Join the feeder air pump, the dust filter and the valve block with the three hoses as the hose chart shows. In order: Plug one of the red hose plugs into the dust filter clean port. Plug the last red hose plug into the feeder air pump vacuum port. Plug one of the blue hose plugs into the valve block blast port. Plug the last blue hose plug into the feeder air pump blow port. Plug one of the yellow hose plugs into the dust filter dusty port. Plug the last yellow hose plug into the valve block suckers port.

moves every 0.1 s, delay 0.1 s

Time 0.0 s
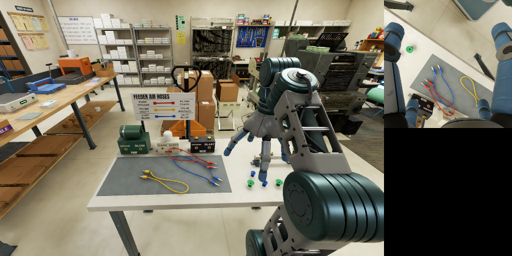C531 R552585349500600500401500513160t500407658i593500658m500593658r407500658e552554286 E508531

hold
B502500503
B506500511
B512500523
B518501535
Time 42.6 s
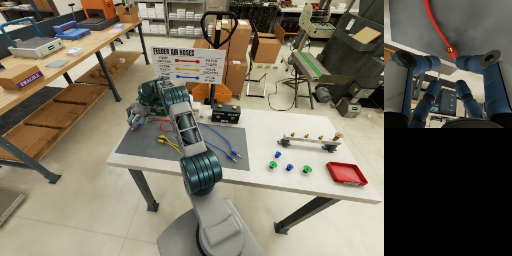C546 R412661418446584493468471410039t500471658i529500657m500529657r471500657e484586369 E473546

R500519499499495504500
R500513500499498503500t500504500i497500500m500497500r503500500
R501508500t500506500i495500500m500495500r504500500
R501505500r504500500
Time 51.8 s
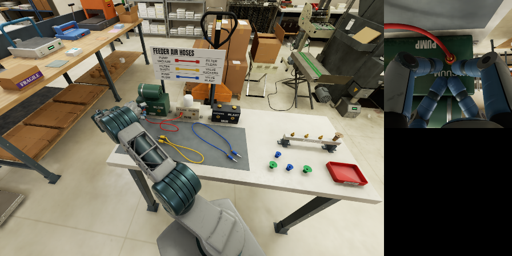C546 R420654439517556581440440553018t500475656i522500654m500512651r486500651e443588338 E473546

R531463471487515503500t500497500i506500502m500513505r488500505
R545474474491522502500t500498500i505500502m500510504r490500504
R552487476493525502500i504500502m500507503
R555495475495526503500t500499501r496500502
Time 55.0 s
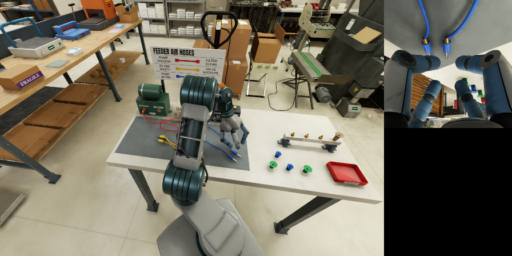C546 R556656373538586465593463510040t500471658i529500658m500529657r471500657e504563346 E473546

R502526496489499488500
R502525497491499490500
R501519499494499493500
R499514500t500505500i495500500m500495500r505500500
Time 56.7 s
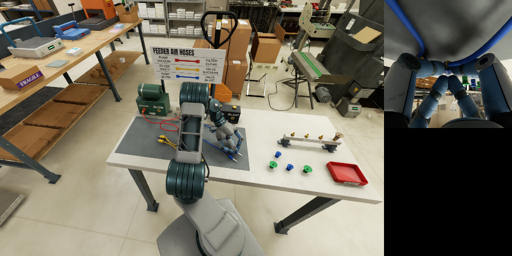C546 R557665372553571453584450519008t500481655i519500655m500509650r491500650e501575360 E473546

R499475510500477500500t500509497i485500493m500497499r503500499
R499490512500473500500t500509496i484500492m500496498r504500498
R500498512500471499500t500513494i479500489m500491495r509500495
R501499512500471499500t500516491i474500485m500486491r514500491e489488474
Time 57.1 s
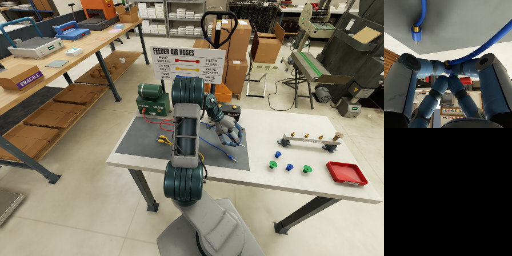C546 R557654377564571472574450545011t500480656i520500656m500510651r490500651e496566349 E473546

R500500512500471500500t500519490i471500482m500483489r518500489
R499500512500471500500t500521488i468500479m500480486r521500486
R500499513500471500500t500524486i464500475m500477483r523500483
R501499513500470501500t500525485i463500473m500475481r525500481
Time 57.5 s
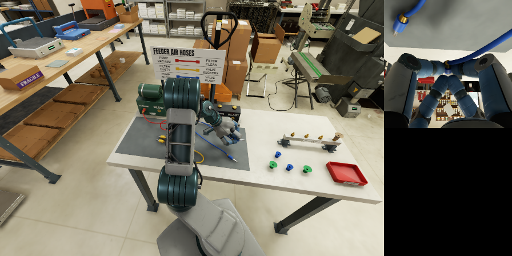C546 R558655383571570501548450572009t500481655i519500655m500509651r491500651e493560339 E473546

R501499512500470501500
R502499512501471500500
R502500512501471500500
R502500512500471501500e515492480
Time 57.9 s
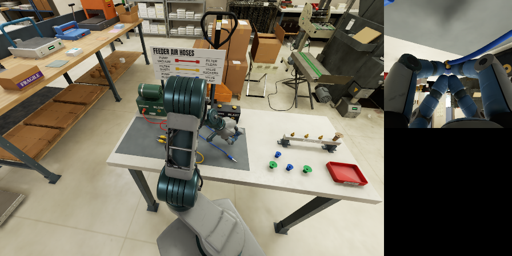C546 R558654389564571531513450586008t500482655i518500655m500509651r492500651e497554329 E473546

R502500512500471501500e515496481
R502499513500470501500e518499486
R503498513500470501500
R504499514501470501500
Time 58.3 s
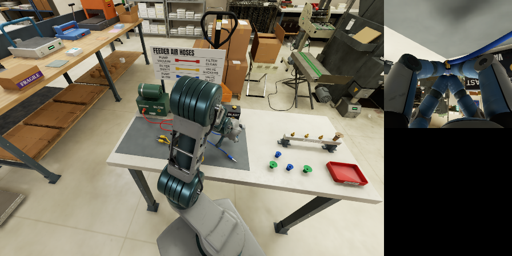C546 R558654395544571555476451584007t500482655i518500655m500509651r492500651e503552322 E473546

R505502518501471501500
R505504522501472500500
R505509525501479500500
R505514526500488501500
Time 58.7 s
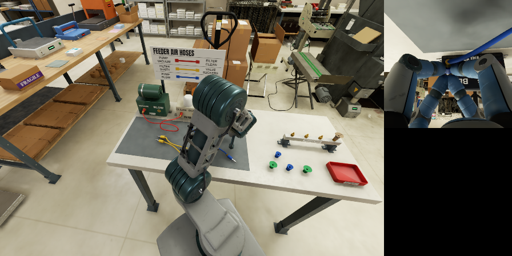C546 R558655403518571568444451566007t500483655i518500655m500509651r492500651e517554325 E473546

R504513523500495501500
R503508519
R502504514
R501502510
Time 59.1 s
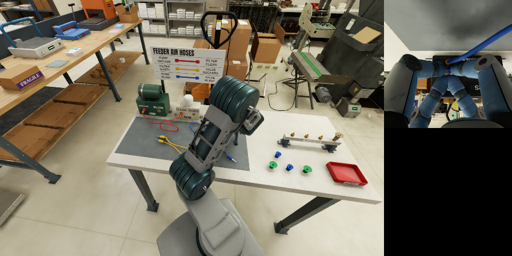C546 R560659413510570570437450560006t500484654i518500655m500509651r492500651e526558333 E473546

Rt500518490i469500480m500481487r519500487
R500500501t500513494i477500487m500488493r512500493
Rt500508497i484500492m500495498r505500498
Ri483500491m500494497r506500497
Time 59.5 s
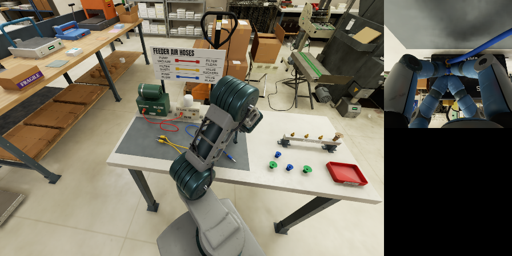C546 R560660416510570570437450560007t500483655i519500656m500509651r491500651e527559334 E473546

Rt500509496i482500491r507500496
R500498502
R501497504499501500500
R501498506
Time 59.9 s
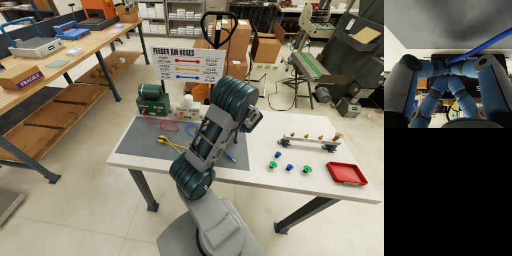C546 R560660416510570570437450560009t500483655i519500656m500510652r490500652e526559335 E473546

R500499507
R501500506
R501500506
R501500506
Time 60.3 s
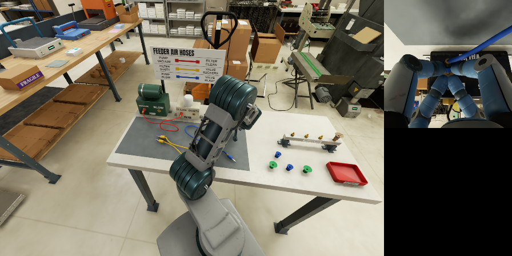C546 R561659419511571569438450561009t500483655i519500656m500510652r490500652e526559336 E473546

R501500505
R500500503
hold
hold
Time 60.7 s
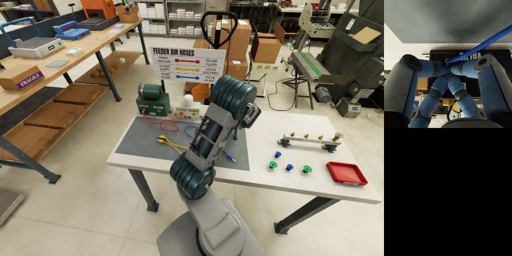C546 R561659421511571569438450561008t500483655i519500656m500510652r490500652e526560337 E473546

hold
R501499504
R501500506
R501500507t500512494i479500489m500490494r510500494
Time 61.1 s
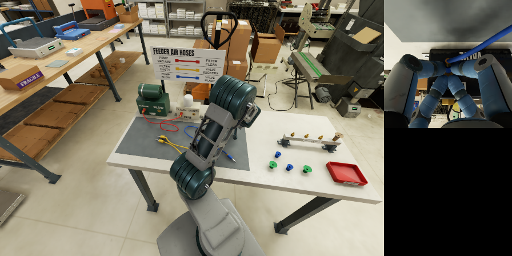C546 R561659422511571569438450561008t500483655i519500656m500510652r490500652e526560337 E473546

R501500507t500514493i475500486m500486492r514500492
R501500506t500517491i472500483m500483489r517500489
R501500506t500518490i470500481m500481487r519500487
Rt500511494i478500487m500489493r511500493
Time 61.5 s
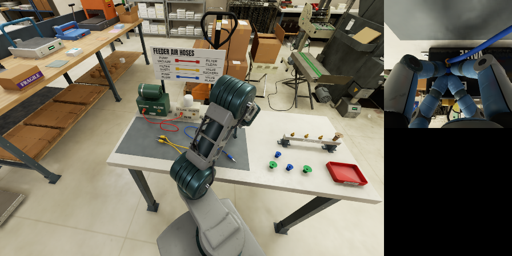C546 R561659423511571569438451561007t500484655i518500656m500509652r491500652e527560339 E473546

R500501503502500500500t500499499i495500496m500505501r495500501
R500501499505500500500t500491502i507500501m500516505r484500505
R499502495507500499500t500490502i508500501m500516505r483500505
R499504491508500499500t500490503i509500502r487500504
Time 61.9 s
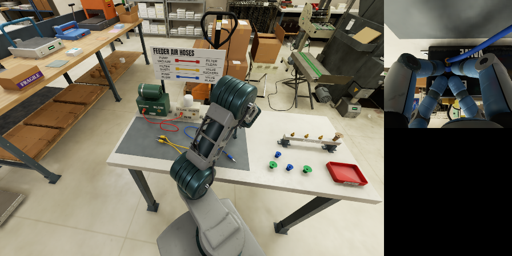C546 R561659423511568572438448559019t500479656i521500656m500517654r483500654e527561338 E473546

R499503490508500499500t500493502i507500502
R500501494505500499500t500498501i506500502
R499501497t500501500
Rt500503499
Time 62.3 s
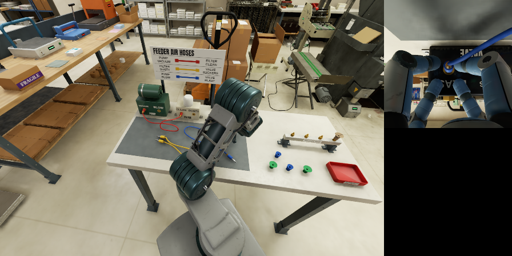C546 R561659421512561578437444554036t500471658i526500657m500526657r474500657e530562337 E473546

R500501498t500507499i496500500m500495500r505500500
Rt500513500i488500500m500489501r511500501
Ri487500499r511500500
Rt500503499i494500498m500496498r505500498
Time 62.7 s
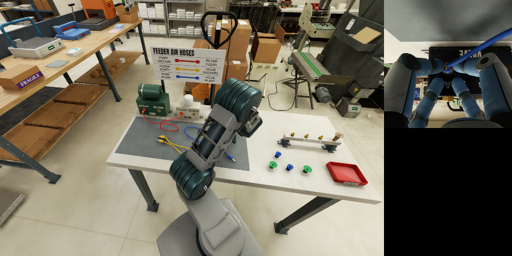C546 R561660420512562578437444554021t500480658i522500658m500520658r480500658e530562337 E473546

Rt500508496i487500495m500491496r509500496
Rt500509496i486500494m500492496r508500496
Rt500509497
R501499504r504500499
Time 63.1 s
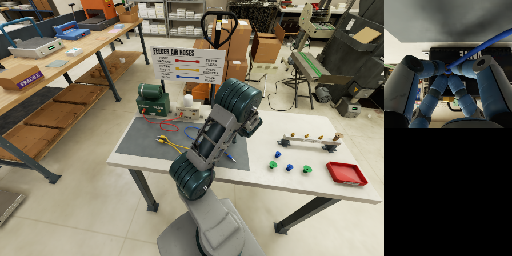C546 R561660420512562578437444554010t500482658i519500658m500511655r488500655e530562336 E473546

R501499508i489500496
R501499511
R502499513
R502500513
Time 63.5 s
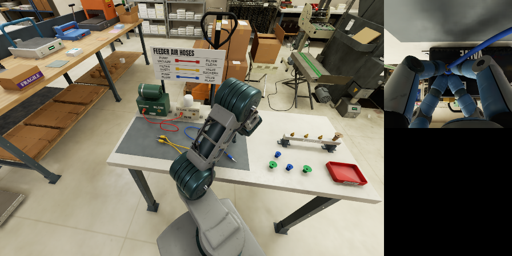C546 R561660422512562577438444555010t500482658i519500658m500511655r489500655e530562338 E473546

R502499512
R502499512
R502499512
hold
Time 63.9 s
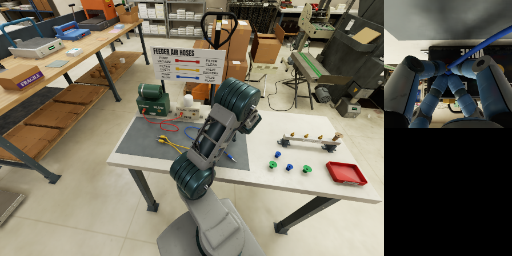C546 R562660424512563577438445555010t500483658i519500658m500511655r489500655e530563339 E473546

hold
R500499504
R499499498
R499500497t500503498i493500497m500501500r499500500
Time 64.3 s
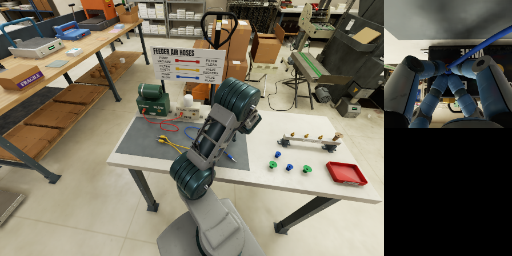C546 R561660423512562577438444555010t500482658i519500658m500511655r489500655e530562338 E473546

Rt500497499i501500498m500508501r492500501
Rt500493499i506500499m500513502r487500502
Rt500493500i507500499m500512502r488500502
R500500498t500494501i507500500
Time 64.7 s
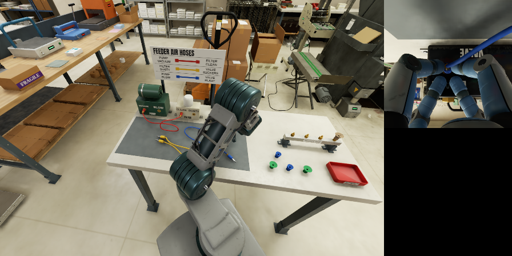C546 R561660422512561578437444554022t500478657i520500657m500519656r481500656e530562338 E473546

Rt500498501i507500501
Ri506500501
R500500497t500497500i509500501m500504500r496500500
R499500494i509500501
R498498490t500496500i510500501m500504500r496500500
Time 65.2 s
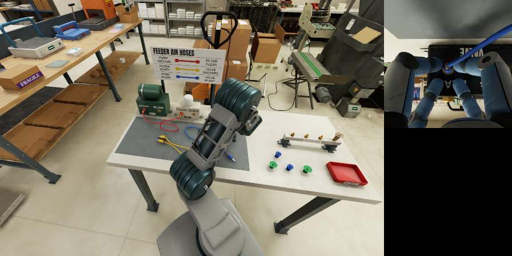C546 R561659422512561578437444554032t500474658i525500657m500525657r475500657e530562337 E473546

R497491486496500501500
R497482482491501502500
R495471473486506503500i504500500r499500500
R493465468484512503500i499500500
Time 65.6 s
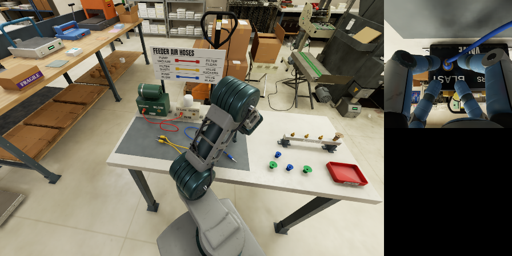C546 R560656417512566574438446557040t500470658i534500658m500529657r471500657e526558333 E473546

R492473472487520503500i496500500
R493486478492526502500i495500500
R493493482496529502500i496500500
R493495483497530502500
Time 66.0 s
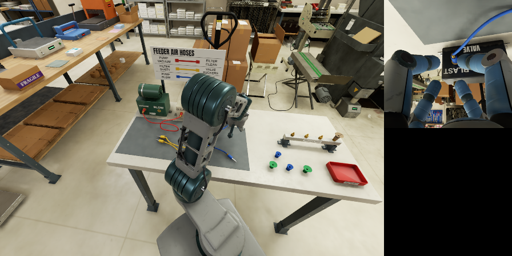C546 R558645405526578557459456580040t500470658i532500658m500529657r471500657e507551321 E473546

R493495482497530501500
R493495483497529501500
R493495483498529502500
R494495483498530502500
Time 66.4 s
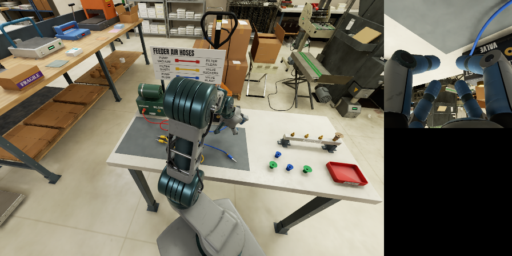C546 R556643397545581538498458591040t500470658i530500658m500529657r471500657e498551319 E473546

R495496483498530502500
R495497483498530502500
R495498483499530502500
R494501483499529503500
